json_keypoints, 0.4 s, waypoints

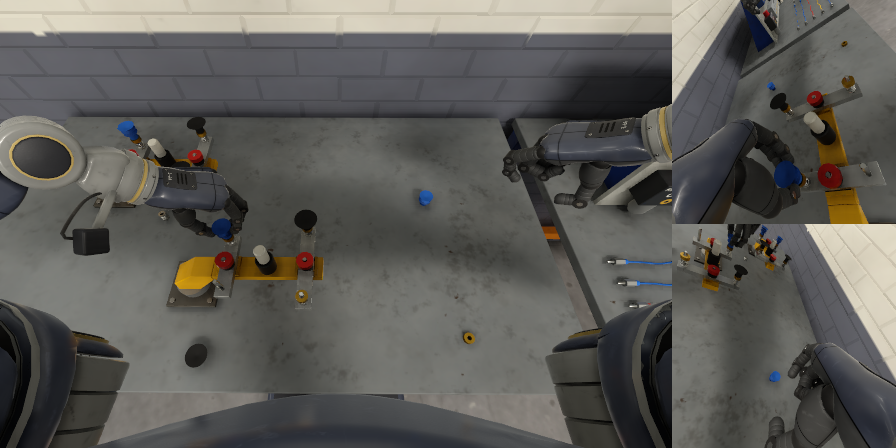R 360 -302 238, 0 0 -100, 58 82 0, 33, tips 16 14 109, 15 80 110, 6 43 74, -10 40 66, -22 39 60. L 336 192 168, 0 -1 -100, -34 94 -1, 22, tips 15 -26 124, 23 -63 125, 6 -64 125, -10 -43 56, -22 -42 50. Base. Head 0 60. Camera 97 -1 595, 50 0 -87, 0 -100 0
{"right": {"points": [359.7, -302.4, 357.8, 344.7, -324.0, 237.8, 375.5, -280.6, 237.9], "thumb": [15.6, 13.7, 108.8], "index": [15.3, 80.3, 109.6], "middle": [6.5, 43.4, 74.1], "ring": [-10.1, 40.2, 66.2], "little": [-21.7, 39.5, 59.6]}, "left": {"points": [335.7, 192.7, 288.1, 328.7, 211.5, 168.0, 343.1, 171.6, 168.3], "thumb": [14.9, -26.3, 124.2], "index": [23.1, -63.3, 125.0], "middle": [6.3, -64.0, 124.6], "ring": [-9.8, -42.6, 55.6], "little": [-22.1, -41.7, 50.5]}, "base": [0.0, 0.0, 0.000], "head": [0.000, 1.048]}

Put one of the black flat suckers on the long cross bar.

{"right": {"points": [360.5, -302.2, 357.7, 345.4, -323.9, 237.6, 376.3, -280.3, 237.8], "thumb": [15.0, 13.3, 109.5], "index": [15.3, 80.4, 109.7], "middle": [6.5, 43.5, 74.2], "ring": [-10.1, 40.2, 66.3], "little": [-21.8, 39.6, 59.0]}, "left": {"points": [335.4, 192.9, 285.0, 328.2, 211.3, 164.9, 342.2, 172.6, 165.2], "thumb": [14.9, -24.9, 123.9], "index": [23.1, -64.0, 124.8], "middle": [6.4, -64.8, 124.4], "ring": [-9.8, -42.8, 55.4], "little": [-21.7, -41.7, 50.5]}}
